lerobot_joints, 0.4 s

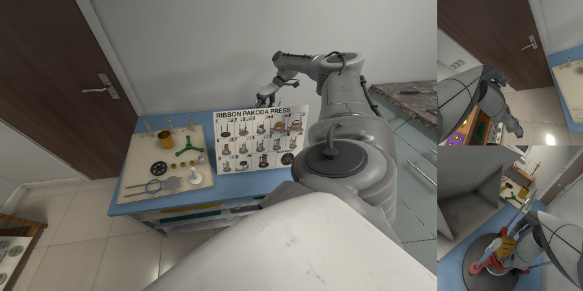R joints 57 80 -75 49 143 -83 -96, 533 -648 124, -10 4 -99, 33 94 0, 32, tips 13 17 134, 17 82 135, 7 49 68, -11 46 60. L joints 62 69 -19 124 75 -106 57, 583 313 465, 0 0 -100, -100 0 0, 104, tips 9 10 133, 25 -112 135, 7 -113 135, -11 -113 131. Torso joints 748. Base. Head -35 50. Camera 119 -45 641, 52 -36 -77, -57 -82 0
{"right_j1.pos": 57.5, "right_j2.pos": 79.6, "right_j3.pos": -75.0, "right_j4.pos": 49.2, "right_j5.pos": 142.7, "right_j6.pos": -83.2, "right_j7.pos": -96.3, "right_grip.pos": 31, "right_thumb_x.pos": 13.1, "right_thumb_y.pos": 17.4, "right_thumb_z.pos": 134.3, "right_index_x.pos": 16.8, "right_index_y.pos": 82.3, "right_index_z.pos": 135.4, "right_middle_x.pos": 7.2, "right_middle_y.pos": 48.8, "right_middle_z.pos": 67.6, "right_ring_x.pos": -10.8, "right_ring_y.pos": 46.3, "right_ring_z.pos": 59.8, "left_j1.pos": 61.7, "left_j2.pos": 69.2, "left_j3.pos": -18.6, "left_j4.pos": 124.3, "left_j5.pos": 75.1, "left_j6.pos": -106.4, "left_j7.pos": 56.9, "left_grip.pos": 100, "left_thumb_x.pos": 8.8, "left_thumb_y.pos": 9.9, "left_thumb_z.pos": 133.1, "left_index_x.pos": 24.9, "left_index_y.pos": -112.5, "left_index_z.pos": 134.8, "left_middle_x.pos": 6.5, "left_middle_y.pos": -112.6, "left_middle_z.pos": 135.3, "left_ring_x.pos": -11.3, "left_ring_y.pos": -113.2, "left_ring_z.pos": 131.3, "t1.pos": 748.0, "forward.pos": 0.0, "left.pos": 0.0, "turn_left.pos": 0.0, "pan.pos": -35.0, "tilt.pos": 50.4}

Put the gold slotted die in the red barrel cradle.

{"right_j1.pos": 56.1, "right_j2.pos": 79.0, "right_j3.pos": -74.2, "right_j4.pos": 48.6, "right_j5.pos": 143.1, "right_j6.pos": -82.2, "right_j7.pos": -97.6, "right_grip.pos": 17, "right_thumb_x.pos": 13.1, "right_thumb_y.pos": 27.2, "right_thumb_z.pos": 132.9, "right_index_x.pos": 17.3, "right_index_y.pos": 72.8, "right_index_z.pos": 133.5, "right_middle_x.pos": 7.2, "right_middle_y.pos": 48.6, "right_middle_z.pos": 68.2, "right_ring_x.pos": -10.7, "right_ring_y.pos": 45.8, "right_ring_z.pos": 60.7, "left_j1.pos": 61.7, "left_j2.pos": 69.2, "left_j3.pos": -18.6, "left_j4.pos": 124.3, "left_j5.pos": 75.1, "left_j6.pos": -106.4, "left_j7.pos": 56.8, "left_grip.pos": 100, "left_thumb_x.pos": 8.8, "left_thumb_y.pos": 9.9, "left_thumb_z.pos": 133.1, "left_index_x.pos": 24.9, "left_index_y.pos": -112.5, "left_index_z.pos": 134.8, "left_middle_x.pos": 6.5, "left_middle_y.pos": -112.6, "left_middle_z.pos": 135.3, "left_ring_x.pos": -11.3, "left_ring_y.pos": -113.2, "left_ring_z.pos": 131.3, "t1.pos": 748.0, "forward.pos": 0.0, "left.pos": -0.1, "turn_left.pos": 0.0, "pan.pos": -34.9, "tilt.pos": 50.4}
